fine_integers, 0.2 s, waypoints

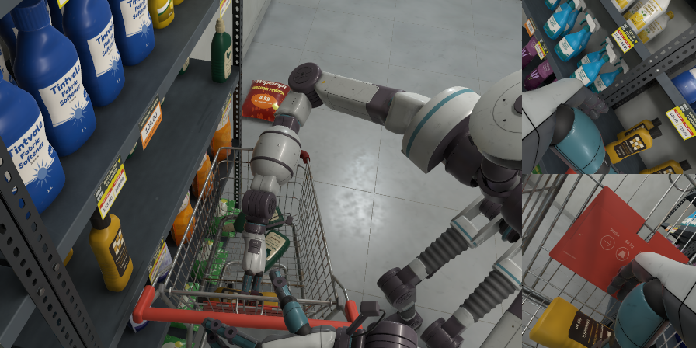R 624 -279 621, 23 16 -96, 59 76 27, 85, tips 21 5 153, 30 110 155, 6 110 154. L 809 -7 1152, 11 -98 -16, -98 -13 14, 119, tips 21 13 152, 30 -130 154, 6 -130 154. Camera 1018 336 1923, -37 -56 -74, -85 52 4
62410,-27873,62063,9796,27881,3437,8487,2141,520,15295,2978,11046,15510,586,11048,15450,80896,-659,115201,14801,-11443,11099,11900,2134,1348,15195,2993,-12955,15362,577,-13006,15449

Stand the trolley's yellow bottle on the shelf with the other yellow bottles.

62218,-27870,61134,9740,28448,2804,8494,2159,519,15293,2975,11047,15508,584,11088,15450,80899,-659,115196,14794,-11444,11098,11900,2134,1348,15195,2993,-12955,15362,577,-13005,15449
